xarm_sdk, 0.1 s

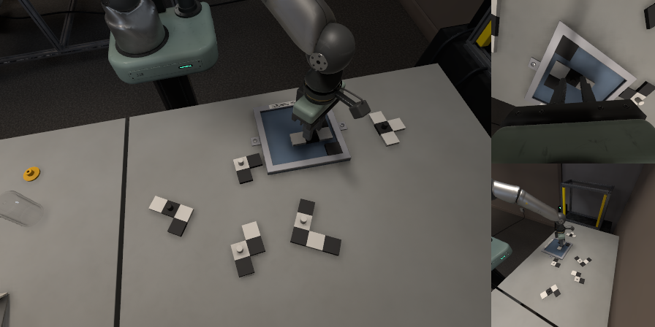R 485 401 891, 0 0 -100, 60 -80 0, 26. Camera 857 225 1447, -49 2 -87, 17 98 -8
arm.set_servo_cartesian([484.9, 401.2, 891.2, 179.9, 0.2, 37.2])
arm.set_gripper_position(204)

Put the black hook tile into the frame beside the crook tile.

arm.set_servo_cartesian([484.9, 401.1, 891.3, 179.9, 0.2, 37.2])
